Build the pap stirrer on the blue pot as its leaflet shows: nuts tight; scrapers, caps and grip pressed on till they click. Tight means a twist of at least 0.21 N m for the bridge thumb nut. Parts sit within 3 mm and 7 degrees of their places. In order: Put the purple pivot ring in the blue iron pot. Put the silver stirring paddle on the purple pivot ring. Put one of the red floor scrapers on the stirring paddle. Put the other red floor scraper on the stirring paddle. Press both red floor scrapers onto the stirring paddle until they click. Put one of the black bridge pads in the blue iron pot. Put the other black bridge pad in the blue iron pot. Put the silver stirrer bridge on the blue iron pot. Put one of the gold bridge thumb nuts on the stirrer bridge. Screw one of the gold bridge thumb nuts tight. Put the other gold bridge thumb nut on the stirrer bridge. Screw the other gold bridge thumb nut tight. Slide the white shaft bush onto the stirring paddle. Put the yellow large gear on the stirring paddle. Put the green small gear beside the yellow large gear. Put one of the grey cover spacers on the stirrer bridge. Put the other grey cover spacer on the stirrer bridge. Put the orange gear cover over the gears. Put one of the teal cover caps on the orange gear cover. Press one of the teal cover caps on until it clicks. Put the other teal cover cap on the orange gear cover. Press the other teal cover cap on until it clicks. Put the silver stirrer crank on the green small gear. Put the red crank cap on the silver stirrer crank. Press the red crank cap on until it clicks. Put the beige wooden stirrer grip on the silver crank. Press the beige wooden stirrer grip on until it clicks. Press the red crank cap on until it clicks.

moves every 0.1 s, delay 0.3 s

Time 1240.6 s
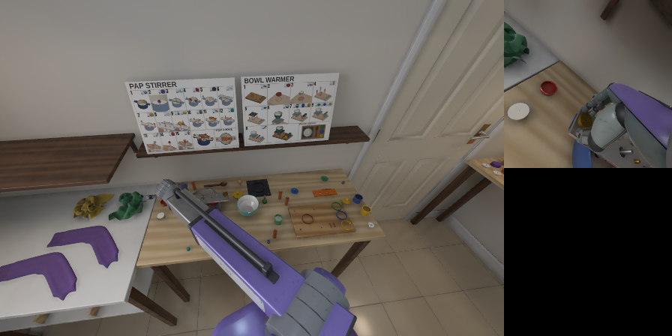C543 R409692402501600499476501597030t515525622i524570623m506569623r491531578l481532570e437637359

hold
R502499500500500501500
Rt500502500i500496500m500498500
R501499500t500505500i500493500m500494500
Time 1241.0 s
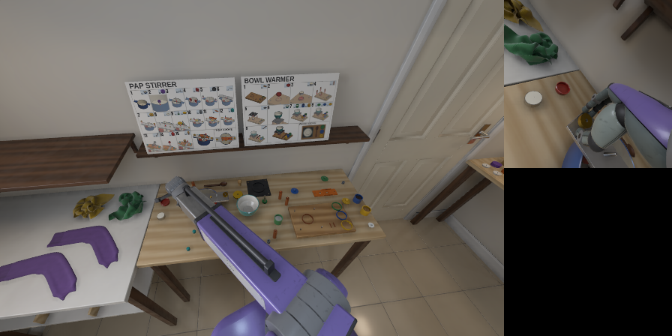C543 R409692402501600500452500588030t515525622i524570623m506570623r492531578l482532571e442638361

Rt500505500i500493500
Rt500505500i500494500m500494500
Rt500505500
Rt501507498i499495499m500496498
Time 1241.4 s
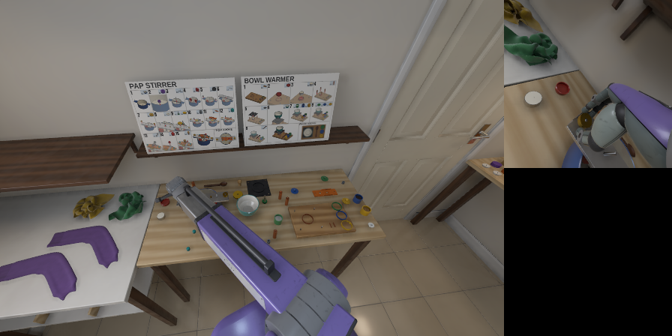C543 R409692402500600500452500588026t515526622i524567623m506567623r492531578l482532571e443638361

Rt502520492i498489497m500489495r500499496l501499497
Rt503527488i498485495m499486493l501499496
Rt502523490i498487496m499488495r500499496l502499496
Rt501521492r500499496l502499496
